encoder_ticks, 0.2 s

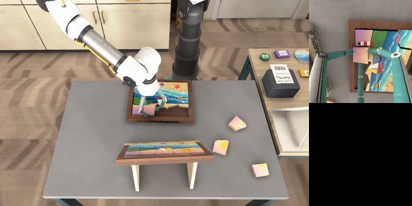R joints 73 96 -103 119 -105 63 89, 276 -422 868, 0 0 -100, -47 88 0, 47, tips 0 -30 199, 27 15 199, -24 15 200. Torso joints 448. Base. Camera 767 -687 1734, -48 29 -83, 53 85 -2
2873,3136,877,3402,858,2763,3061,47,0,-30,199,27,15,199,-24,15,200,448,0,0,2048

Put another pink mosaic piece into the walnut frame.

2868,3130,872,3396,853,2753,3063,32,0,-25,198,19,10,197,-20,13,199,448,0,0,2048
